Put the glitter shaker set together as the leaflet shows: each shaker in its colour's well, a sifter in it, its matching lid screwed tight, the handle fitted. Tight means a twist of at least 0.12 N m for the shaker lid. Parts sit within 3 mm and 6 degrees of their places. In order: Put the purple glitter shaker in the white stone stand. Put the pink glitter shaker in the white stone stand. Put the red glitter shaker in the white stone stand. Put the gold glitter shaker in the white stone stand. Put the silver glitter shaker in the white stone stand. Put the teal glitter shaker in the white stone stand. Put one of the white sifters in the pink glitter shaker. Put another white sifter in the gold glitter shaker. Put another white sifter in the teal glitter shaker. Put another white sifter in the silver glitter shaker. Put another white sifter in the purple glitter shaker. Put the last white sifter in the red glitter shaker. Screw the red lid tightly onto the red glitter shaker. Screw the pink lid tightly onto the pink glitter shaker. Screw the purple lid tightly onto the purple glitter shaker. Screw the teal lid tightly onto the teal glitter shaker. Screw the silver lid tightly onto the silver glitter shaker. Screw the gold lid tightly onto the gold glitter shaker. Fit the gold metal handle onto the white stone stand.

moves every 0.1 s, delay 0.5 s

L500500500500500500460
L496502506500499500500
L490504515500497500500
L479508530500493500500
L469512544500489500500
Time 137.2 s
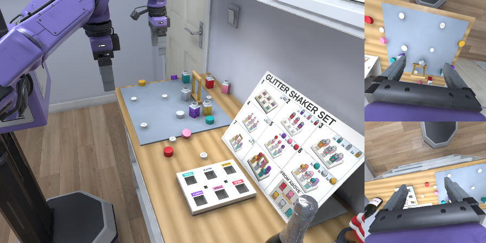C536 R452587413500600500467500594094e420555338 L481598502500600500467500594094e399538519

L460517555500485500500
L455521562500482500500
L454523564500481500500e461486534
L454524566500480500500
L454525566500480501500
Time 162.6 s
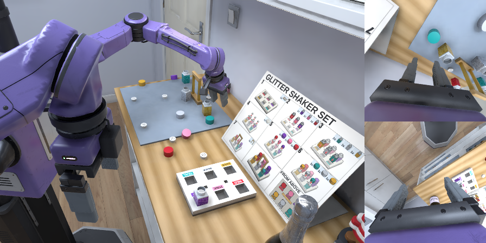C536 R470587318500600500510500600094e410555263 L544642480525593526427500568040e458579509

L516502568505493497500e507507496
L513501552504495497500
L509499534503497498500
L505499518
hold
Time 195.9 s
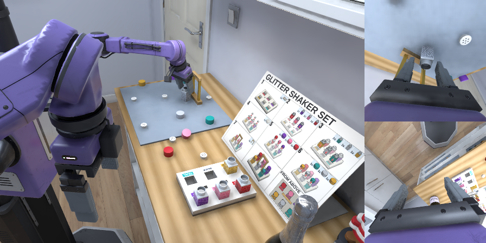C536 R470587318500600500510500600094e410555263 L510651513524594524429500570054e416600522

L500500500500500500460
L500500500500500500469
hold
hold
L501493495
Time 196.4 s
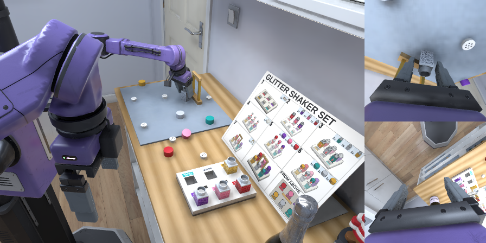C536 R470587318500600500510500600094e410555263 L510654513524594524429500570040e416600522

L502486488500501500500
L505479470500503500500
L508477451500505500500
L511478435500506500500
L512480425500508500500
L511482420500509500500
L510483418499510500500
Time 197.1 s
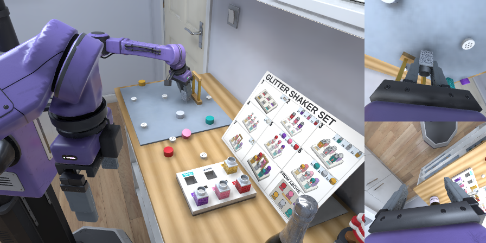C536 R470587318500600500510500600094e410555263 L510651510524594524430500571031e417599522

L511486417499510500500
L512490415499510500500
L513493413499510500500
L512494411499511500500e564463457
L513496411499511500500
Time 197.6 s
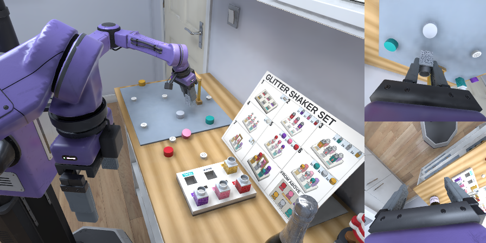C536 R470587318500600500510500600094e410555263 L515643481527594522437499578031e433587521

L513498412499511500500
L514502413499511500500e554480439
L513505412499510499500e550487434
L513507411499510499500e545495432
L512509412499510499500e539499430
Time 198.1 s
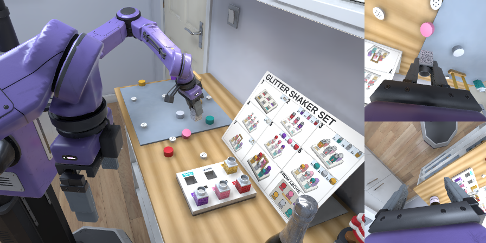C536 R470587318500600500510500600094e410555263 L519640447529594518449499586031e459571507

L511511417499509500500e532504432
L509514426499508500500e525509438
L507515444e518513453
L505514462498504499500e511511468
L503510480e506508483
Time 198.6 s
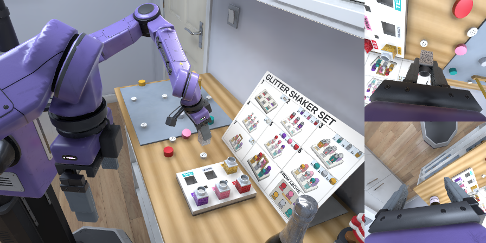C536 R470587318500600500510500600094e410555263 L525642413531594515460499592031e478565481

hold
hold
L501500499
hold
hold
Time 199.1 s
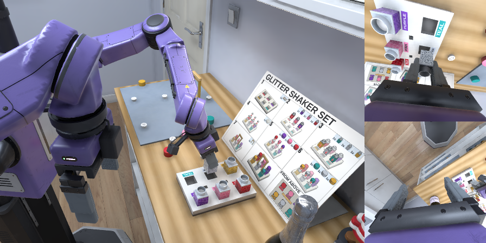C536 R470587318500600500510500600094e410555263 L527647391532594511468500595031e486569462

L500502501501500497500
L499504502502501494500
L499505502
L500504502
L500503501500500498500
L500504501
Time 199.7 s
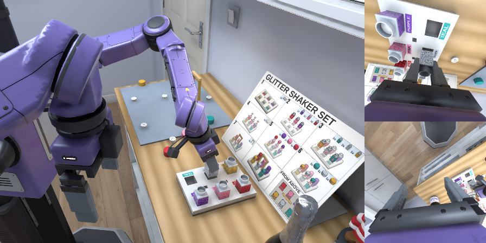C536 R470587318500600500510500600094e410555263 L527647391533594511468500595031e486569461

L500506501
L500507500
L500508500
L499509500
L500508500
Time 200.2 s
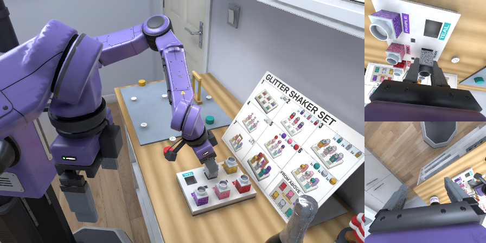C536 R470587318500600500510500600094e410555263 L527649391538592512469501595031e486569461

hold
hold
hold
L501502500
L501504500
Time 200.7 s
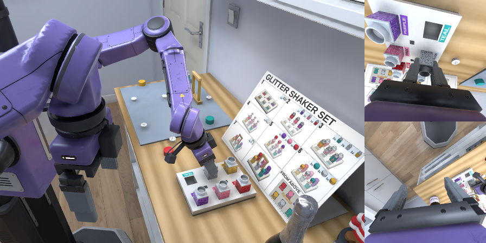C536 R470587318500600500510500600094e410555263 L527652391538592512469501595031e486570460

L501506501
L501505501
L501504501
hold
hold
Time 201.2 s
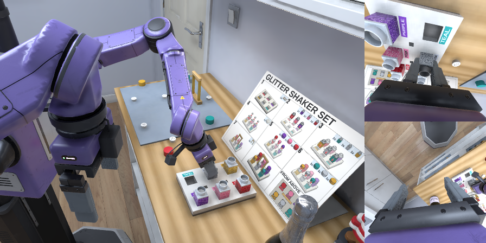C536 R470587318500600500510500600094e410555263 L527653391538592512469501595031e486570460

L501502501500500500515
hold
hold
hold
L500493500e500500502
L500480499e498493503
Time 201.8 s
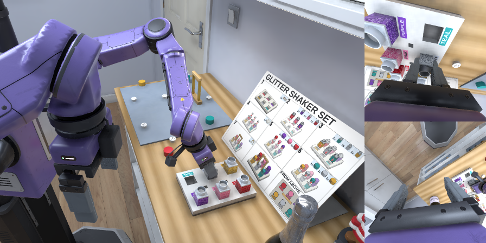C536 R470587318500600500510500600094e410555263 L527654391538592512468501595031e487571460

L499469501e495487507
L499461505e493482509
L497461519500500501508e489481523
L495463538500500502500e484483540
L494469558499500504500e477488557
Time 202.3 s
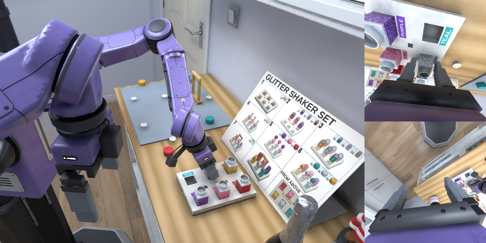C536 R470587318500600500510500600094e410555263 L527654391538592512468501595046e486571461

L493474571499499505500e471495566
L492479579499499505500e463501572
L491481583499499506500e457508572
L490483586499499506500e451513569
L489484587499499506500e446519565
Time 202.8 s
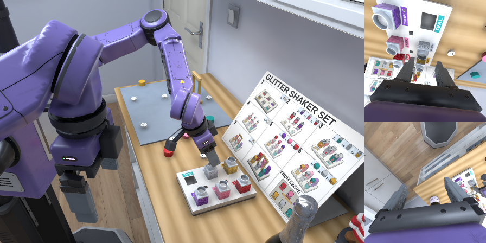C536 R470587318500600500510500600094e410555263 L526639398537592511468501595054e482564472

L489486588499499506500e444525558
L489487588498499507500
L491489588498499507500
L492493587499499507500
L491495586499499507500
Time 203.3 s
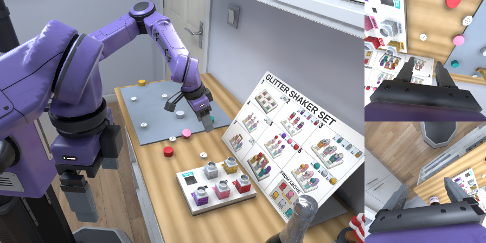C536 R470587318500600500510500600094e410555263 L524631429531595509468501595054e465567500

L490495585499499507500
L489495586499499507500
L488495588499500507500
L489497589499500507500
L491498589499499507500
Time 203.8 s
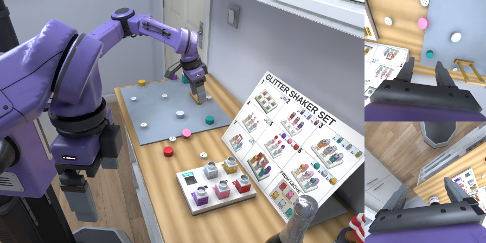C536 R470587318500600500510500600094e410555263 L520626464523597507467501594054e443578517

L491501587498499507500
L490503586498499506500
L488506586499499506500
L488508588499499506500
L489512585500499506500
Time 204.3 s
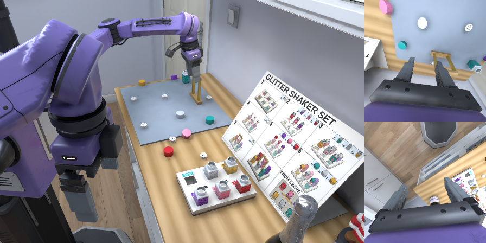C536 R470587318500600500510500600094e410555263 L516624497515599504467501594054e430588522

L492516580500499505500
L493524568500499504500
L494534555500500503500
L495539540500500503500
L497538525
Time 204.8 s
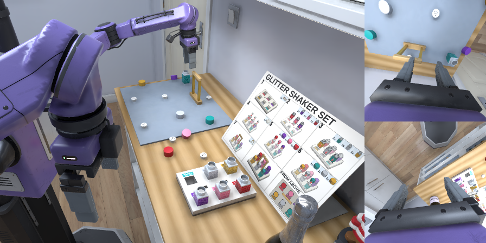C536 R470587318500600500510500600094e410555263 L513625531506600501466501594054e429589522

L498529514
L499518506
hold
hold
hold
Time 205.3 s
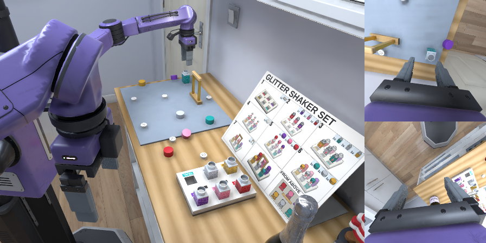C536 R470587318500600500510500600094e410555263 L511636555501600499465501594054e434586521

hold
L500514501500499500500
L499527500500498500500
L500536500
L501535499
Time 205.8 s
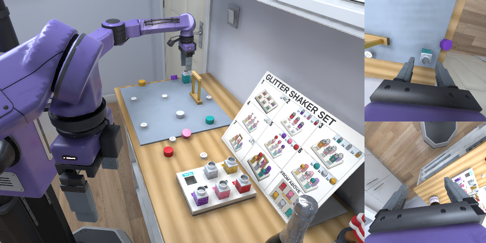C536 R470587318500600500510500600094e410555263 L510642557500600500465500594054e435586521

L501524499
L500513499
hold
L500501500500500500460
L500500500500500500460
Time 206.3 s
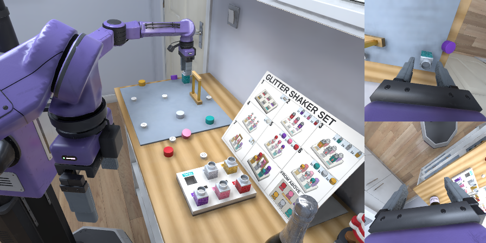C536 R470587318500600500510500600094e410555263 L510652557500600500464500593054e436587520

L501500500500500500460
L500500500500500500490
L500500500500500500490
L500500500500500500490
hold
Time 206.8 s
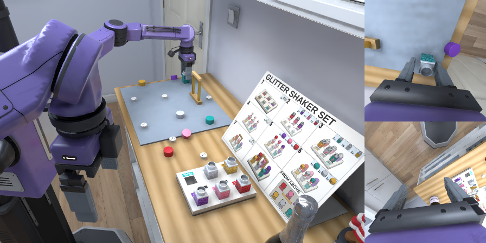C536 R470587318500600500510500600094e410555263 L510655557500600500464500593031e436587520

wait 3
L498494495
L496488487
L493484469
L489484451
L485487434
L482489424e464519503
L482490418
L484490415499501501500
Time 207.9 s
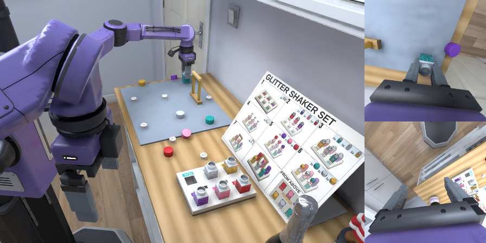C536 R471587318500600500510500600094e410555263 L510653555500600500464500593031e432589521

L488492414
L491494414
L493495413499501501500
L494494412
L494494411
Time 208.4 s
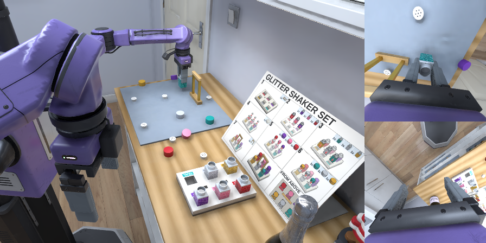C536 R470587318500600500510500600094e411555263 L504648528501600501464500593031e419596522

L495494411
L497496411499501500500
L499497411
L501497411
L502496411499501501500
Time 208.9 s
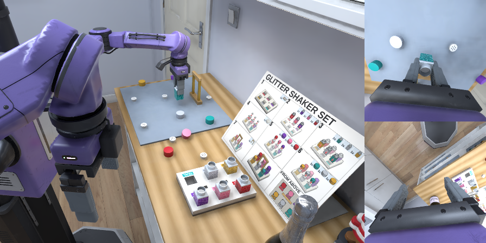C536 R470587318500600500510500600094e411555263 L501645494500600501465499594031e423593522

L504495411e568467466
L506495412e569468455
L507493412e565471449
L508492413498501500500e560473442
L510492413e555476436
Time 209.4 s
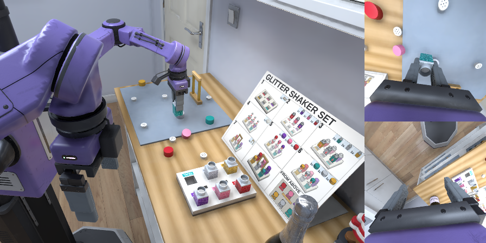C536 R470587318500600500510500600094e410555263 L501643460500600501466499594031e443582517

L513494413e550481430
L516499414499501500500e545488426
L518504418e538496427
L516512429e530504435
L512518442e522509446
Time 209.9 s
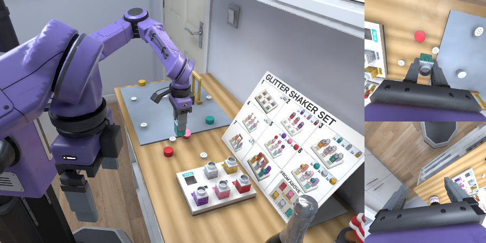C536 R470587318500600500510500600094e410555263 L503641426499600501467499594031e469570497

L509523460e516515462
L506524474e510514476
L504518487
hold
L501504498
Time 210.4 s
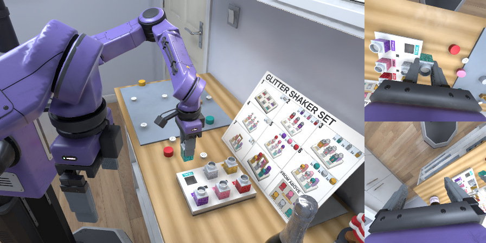C536 R470587318500600500510500600094e410555263 L510641395499600501467499595031e483568470

hold
hold
hold
L499503500
L498505500
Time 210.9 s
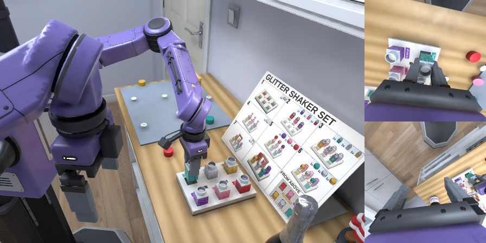C536 R470587318500600500510500600094e410555263 L512648386500600500467500595031e486571463

L498506500
L499505499
L500505499
L500506499
L499507500
L499507500
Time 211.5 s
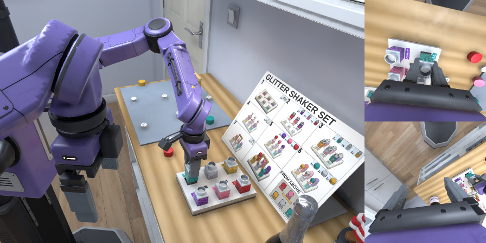C536 R470587318500600500510500600094e410555263 L511650386500600500467500595031e486572463

L499505500
hold
hold
hold
L499503500
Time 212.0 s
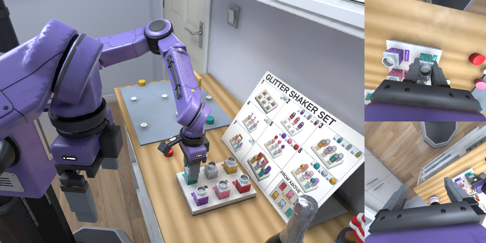C536 R470587318500600500510500600094e410555263 L511652386500600500467500595031e487573463

L500505500
L500506500
L500505500
hold
hold
hold
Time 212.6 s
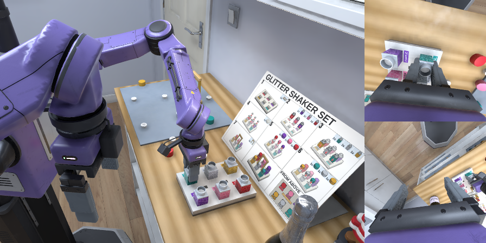C536 R470587318500600500510500600094e410555263 L511654386500600500467500595031e487573462

L500501500500501500515
hold
hold
hold
L499494500
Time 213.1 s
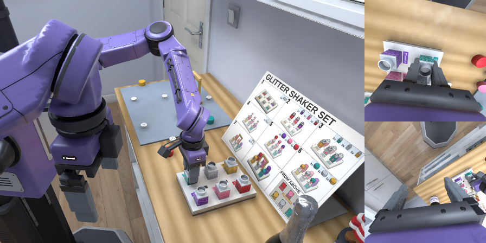C536 R470587318500600500510500600094e410555263 L511655386500600500467500595031e487574462

L499484501e498495505
L500472502e496488506
L501463505e494484509
L505462513e492482514
L510469526e491488523
L517481542e489495534
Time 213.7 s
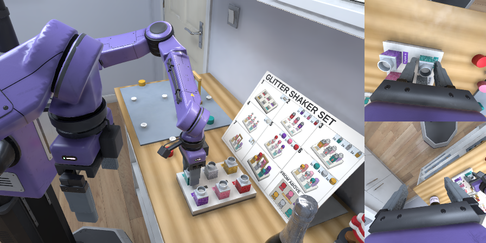C536 R470587318500600500510500600094e410555263 L511655386500600500468500595046e487573463

L522494557e487504542
L525508563e486511544
L524519560e487516539
L520529548e491519529
L516536534e497521516
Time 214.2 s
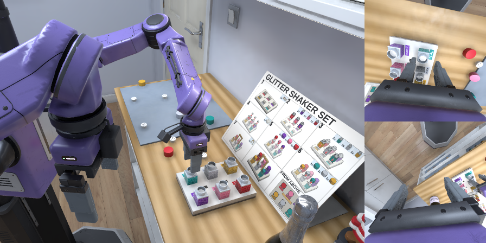C536 R470587318500600500510500600094e410555263 L513642390500600500468500595046e484568470

L511538521e500519508
L506534511e502517503
L503525505
hold
hold
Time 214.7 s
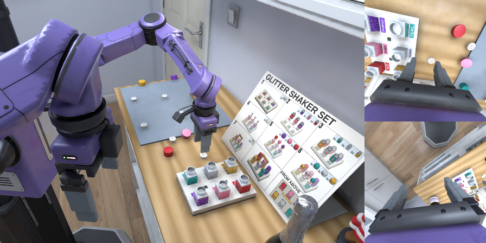C536 R470587318500600500510500600094e410555263 L522646412500600499468500595046e479574484

hold
L500500500
hold
L500501501
L499506501
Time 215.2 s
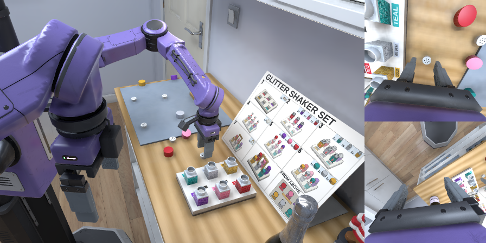C536 R470587318500600500510500600094e410555263 L524657416500600500468500595046e480579484

L499511502
L498515502
L498515502
L498511501
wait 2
L500501500500500500460
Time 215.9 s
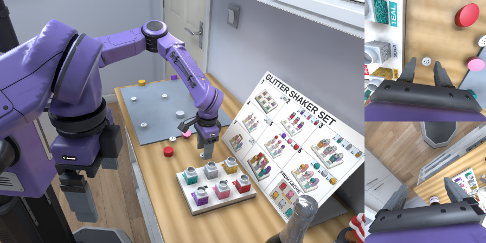C536 R470587318500600500510500600094e410555263 L524660417500600500468500595046e480580484

L500500500500500500460
L500500500500500500465
hold
hold
hold
